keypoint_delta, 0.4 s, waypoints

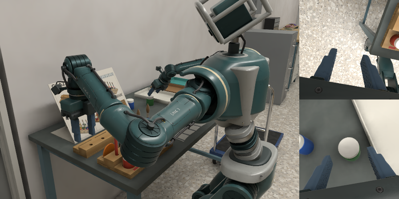R 21 523 1538, -46 77 45, 70 0 72, 64. L -198 369 700, 0 100 0, 59 0 81, 44. Base. Camera 614, 0 35 94, 100 1 0

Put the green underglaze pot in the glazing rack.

R484537514499498500499498501 L500500500 B500500500
